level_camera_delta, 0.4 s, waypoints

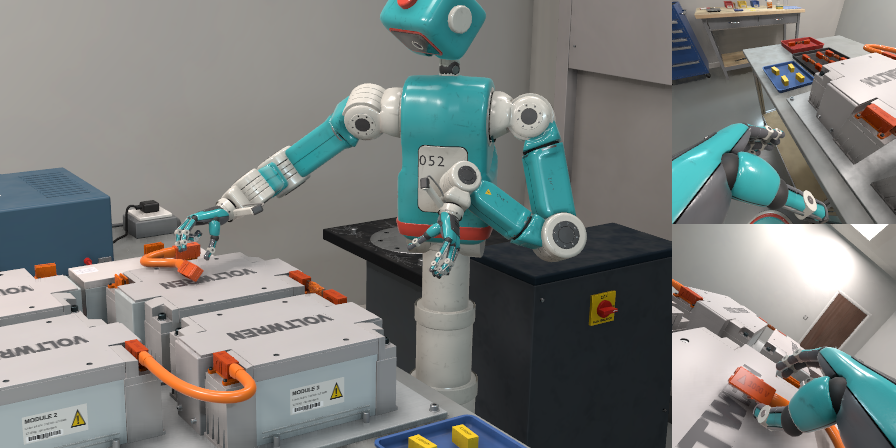R -241 558 1819, -22 83 -51, -83 -44 -34, 36, tips 10 8 82, 16 54 83, 4 54 83, -6 26 44, -14 26 40. L 148 569 1814, -72 67 -17, -46 -29 84, 63, tips 10 8 81, 14 -69 82, 3 -70 83, -8 -70 80, -19 -69 68. Camera 1588, 0 27 96, 100 0 0

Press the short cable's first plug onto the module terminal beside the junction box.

R493520487500502500490t500502500i500497500m500498500r500500499l500500499 L500500500500500500500
